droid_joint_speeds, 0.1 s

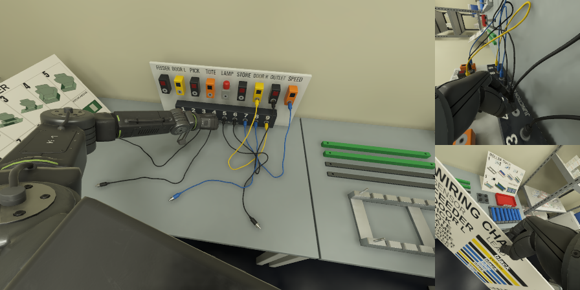R joints 42 113 -43 65 108 -72 -7, 288 -727 1273, -16 11 -98, 83 -52 -19, 0, tips 12 33 104, 18 43 105, 3 43 104, -10 41 102, -23 40 91. L joints 52 52 -85 80 51 -4 -42, 610 260 926, 71 19 -67, -26 97 0, 3, tips 13 -28 104, 13 -49 105, 6 -38 52, -9 -36 47, -18 -35 43. Torso joints 872. Base. Head 23 54. Camera 120 26 1532, 53 23 -81, 39 -92 0

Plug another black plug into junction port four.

[-0.01, -0.01, 0.01, -0.01, 0.00, 0.00, 0.00, 1.00, 0.000, 0.000, 0.000, 0.010, -0.001, 0.000, 0.000, 0.000, 0.000, 0.000, 0.000, 0.000, 0.000, 0.000, 0.000, 0.17, -0.12, -0.30, -0.24, 0.12, 0.18, 0.01, 1.00, 0.000, 0.000, 0.000, 0.000, 0.000, 0.000, 0.000, 0.000, 0.000, 0.000, 0.000, 0.000, 0.000, 0.000, 0.000, 0.000, 0.000, 0.000, 0.00, 0.00, 0.00]
